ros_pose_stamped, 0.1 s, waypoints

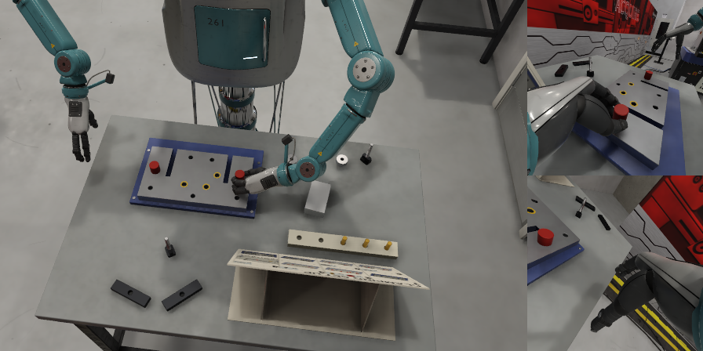R 349 -389 118, 0 0 -100, 100 0 0, 96, tips 15 -12 123, 21 106 124, 4 106 125. L 411 39 61, -52 -54 -66, -71 70 -1, 22, tips 15 -28 125, 21 -66 126, 4 -65 125. Base. Camera 1126 83 1180, -54 1 -84, -3 100 4
right_pose: {position: {x: 0.3487, y: -0.3893, z: 0.1184}, orientation: {x: 0.707, y: 0.707, z: 0.000, w: 0.000}}
right_gripper: {position: 0.0960}
right_thumb: {thumb_x: 0.0150, thumb_y: -0.0119, thumb_z: 0.1231}
right_index: {index_x: 0.0212, index_y: 0.1056, index_z: 0.1243}
right_middle: {middle_x: 0.0040, middle_y: 0.1062, middle_z: 0.1253}
left_pose: {position: {x: 0.4110, y: 0.0388, z: 0.0612}, orientation: {x: 0.349, y: -0.842, z: 0.162, w: 0.378}}
left_gripper: {position: 0.0219}
left_thumb: {thumb_x: 0.0148, thumb_y: -0.0284, thumb_z: 0.1246}
left_index: {index_x: 0.0215, index_y: -0.0656, index_z: 0.1259}
left_middle: {middle_x: 0.0043, middle_y: -0.0650, middle_z: 0.1249}
base: {forward: 0.0000, left: 0.0000, turn_left: 0.000}

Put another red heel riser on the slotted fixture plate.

right_pose: {position: {x: 0.3491, y: -0.3893, z: 0.1185}, orientation: {x: 0.707, y: 0.707, z: 0.000, w: 0.000}}
left_pose: {position: {x: 0.4110, y: 0.0388, z: 0.0592}, orientation: {x: 0.350, y: -0.841, z: 0.159, w: 0.382}}
left_gripper: {position: 0.0079}
left_thumb: {thumb_x: 0.0160, thumb_y: -0.0399, thumb_z: 0.1216}
left_index: {index_x: 0.0209, index_y: -0.0564, index_z: 0.1235}
left_middle: {middle_x: 0.0044, middle_y: -0.0631, middle_z: 0.1243}
base: {forward: 0.0002, left: 0.0005, turn_left: 0.000}
